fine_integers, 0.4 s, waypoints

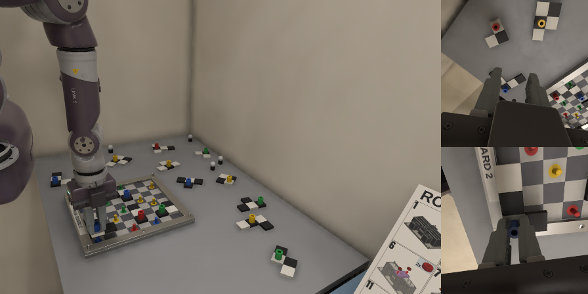R 248 -86 55, 0 1 -100, 100 7 0, 16. L 333 348 202, 0 0 -100, 57 -82 0, 36. Base. Camera 132 -739 533, 53 75 -39, 83 -55 7
24814,-8581,5524,-21378,-22986,-105,1570,33301,34844,20221,29949,9462,50,3618,0,0,0

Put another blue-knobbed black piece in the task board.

24961,-8686,5255,-21278,-23079,-86,0,33303,34837,20222,29949,9463,48,3618,-2,-3,2
